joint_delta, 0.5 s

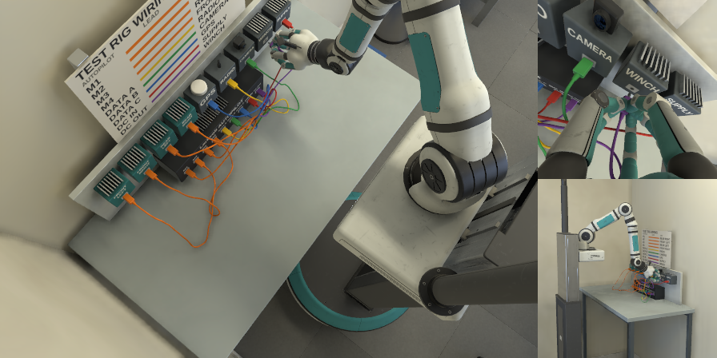R joints 27 49 125 -29 -49 112, 598 -175 1040, 81 -1 -59, -20 -95 -25, 6, tips 0 -10 142, 6 -2 140, 6 8 141, -2 14 143, -11 -11 143. Torso joints 918. Base. Camera 192 420 2126, 16 -24 -96, -79 -61 2

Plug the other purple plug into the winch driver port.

R495504496512498496501t500516489i480507484m486481482r511474479l526517478 B500500500
